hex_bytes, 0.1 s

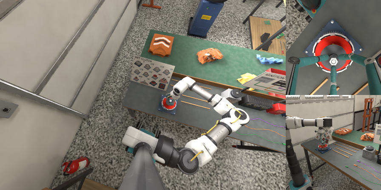R 264 994 340, 0 100 0, 7 0 100, 28, tips 0 -20 199, 18 11 200, -18 10 199. Base. Camera 1120, 0 93 37, 100 0 0

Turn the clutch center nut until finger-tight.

7FD7FD7FA801802829E2D80080F7FB7F37FA8008137F97FB800800800
